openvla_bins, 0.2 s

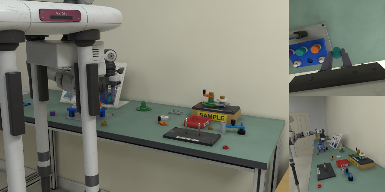R -184 9 1702, 0 98 22, 89 10 -44, 27. Base. Camera 500, 1 -98 -21

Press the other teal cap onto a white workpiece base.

106 127 134 128 122 127 0 128 128 128
